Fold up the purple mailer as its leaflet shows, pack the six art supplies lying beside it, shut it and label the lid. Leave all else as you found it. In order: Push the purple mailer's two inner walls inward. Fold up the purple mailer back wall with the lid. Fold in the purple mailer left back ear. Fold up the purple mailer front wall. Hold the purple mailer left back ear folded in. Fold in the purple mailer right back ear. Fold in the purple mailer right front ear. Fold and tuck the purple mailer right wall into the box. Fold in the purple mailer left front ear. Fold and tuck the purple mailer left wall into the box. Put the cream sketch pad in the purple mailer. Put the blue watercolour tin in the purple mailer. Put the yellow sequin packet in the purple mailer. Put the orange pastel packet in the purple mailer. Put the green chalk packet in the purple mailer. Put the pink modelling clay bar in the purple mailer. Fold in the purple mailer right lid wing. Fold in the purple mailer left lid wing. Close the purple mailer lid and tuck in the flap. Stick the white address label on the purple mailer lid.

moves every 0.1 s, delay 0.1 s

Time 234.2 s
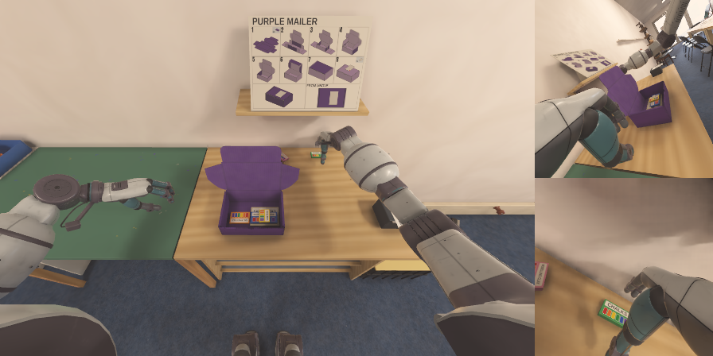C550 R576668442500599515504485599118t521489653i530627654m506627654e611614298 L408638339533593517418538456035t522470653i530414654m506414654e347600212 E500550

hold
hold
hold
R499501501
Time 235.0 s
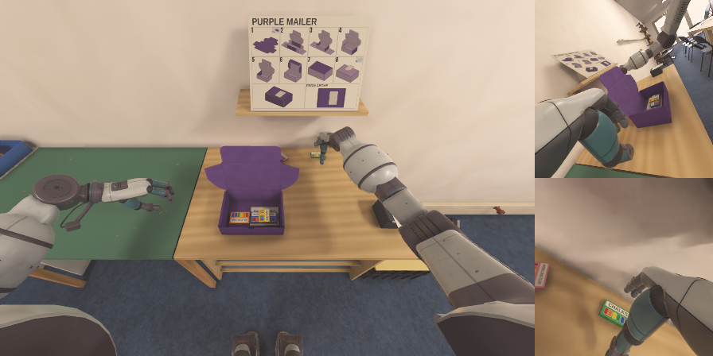C550 R575668442500599516504485599118t521489653i530627654m506627654e610615298 L408638340533593518418538456035t522470653i530414654m506414654e347600212 E500550

R500508502494499500500
R500515504489498499500
R499518505488498500500
R499517503491499500500
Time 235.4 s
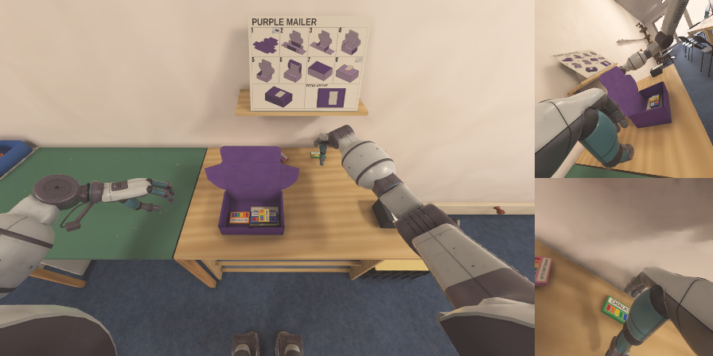C550 R575672443501600506502494600118t521489653i530627654m506627654e608613302 L408638340533593518418538456035t522470653i530414654m506414654e347600213 E500550

R499516500495499500500
R500514499
R501509499
hold
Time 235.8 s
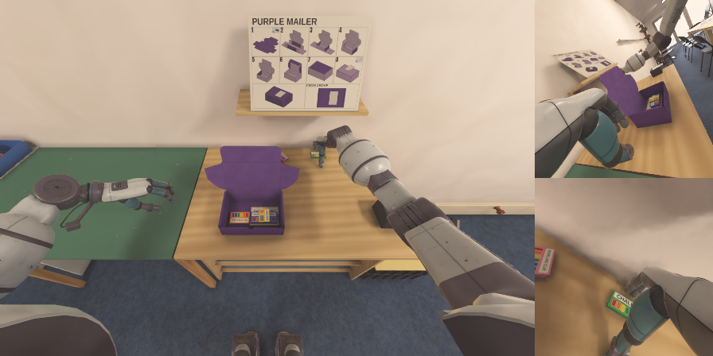C550 R575677443500600500501500600118t521489653i530627654m506627654e604611306 L408638340533593518418538456035t522470653i530414654m506414654e347600213 E500550

hold
hold
hold
R500504499t500503501i500497501m500497501
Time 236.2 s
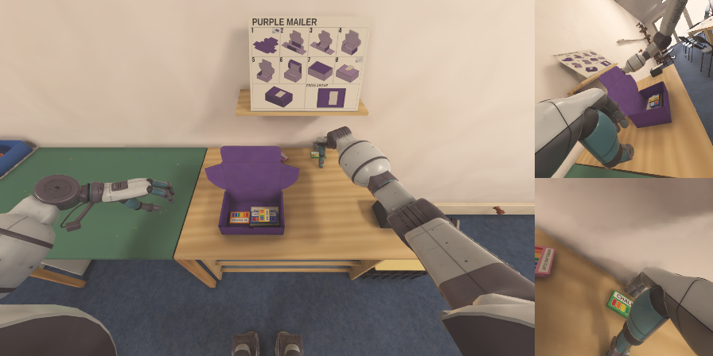C550 R575677443501600501501499600118t521489653i530627654m506627654e604612306 L408638340534593518418538456035t522470653i530414654m506414654e347600213 E500550

Rt500506501i500493501m500494501
Rt500509500i500490500m500490500
Rt500511500i500490499m500487500
Rt500511499i500491499m500487500
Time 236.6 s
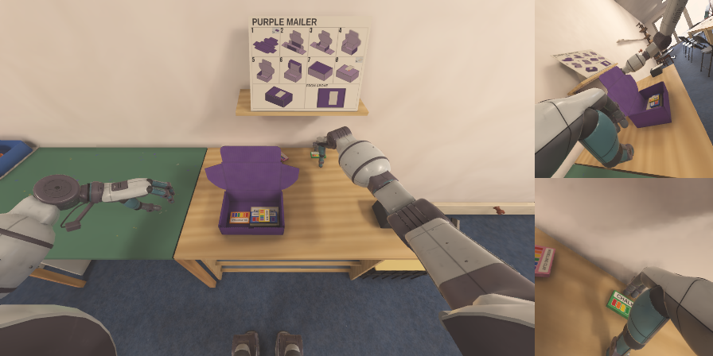C550 R575677443501600501501499600105t521495653i530618655m506624654e604612305 L408638340533593518418538456035t522470653i530414654m506414654e347600213 E500550

Rt500512500i500491500m500488501
Rt500513500i500490500m500487501
Rt500513501i500489501m500487501
Rt500514500i500489500m500488500
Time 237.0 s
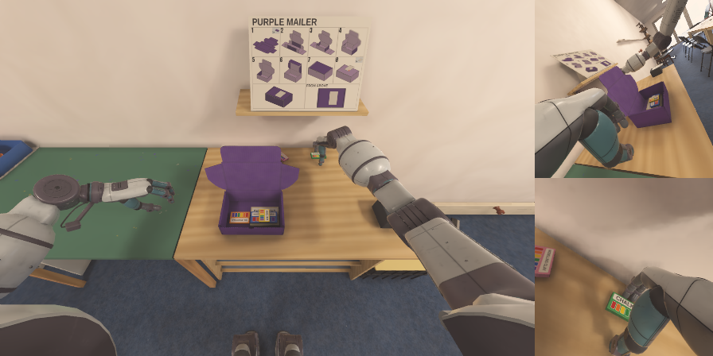C550 R575677443500600501501499600082t521506653i530606654m506611654e604612306 L408638340533593518418538456035t522470653i530414654m506414654e347600213 E500550

Rt500512500i500488500m500488500
Rt500511500i500489500m500489500
Rt500510500i500488500m500489500
Rt501510500i500488500m500489500
